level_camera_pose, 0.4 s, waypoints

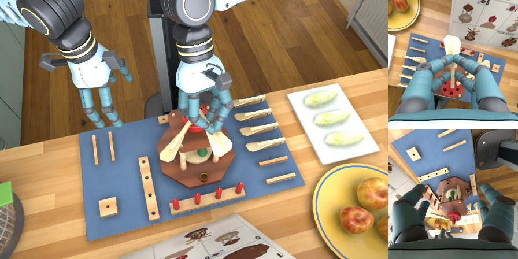R -165 495 366, 18 98 -1, 7 0 100, 99, tips 19 -58 131, 19 58 131, -19 58 131, -19 -58 131. L 26 490 306, 17 89 -42, -87 -6 -48, 0, tips 19 6 130, 19 -6 131, -19 -11 130, -19 9 130. Base. Camera 738, 0 86 51, 100 0 0
R459624341518598499507500600099t500500500i500500500m500500500r500500500 L506623327517589458413494452000t500500500i500500500m500500500r500500500 B500500500

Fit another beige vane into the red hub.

R459624342518598499507500600099i500499500r500501500 L506626326517589458413494452000t500492497i500513494m500511496r500489496
